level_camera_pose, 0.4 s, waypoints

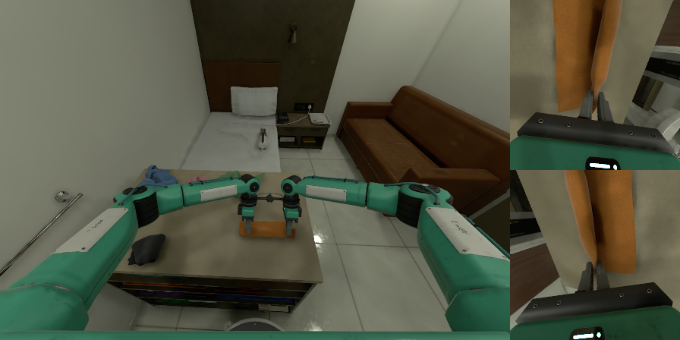R 143 686 363, -2 88 -47, 4 47 88, 7. L -28 685 370, -3 89 -46, -4 -46 -89, 10. Base. Head 0 42. Camera 1520, 0 67 74, 100 0 0
R536672341498588453504547588007 L493671342497589454496454411010 B500500500 E500500

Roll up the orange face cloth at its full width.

R536672345497576435503565576005 L493672347496576435497434425007 E501500
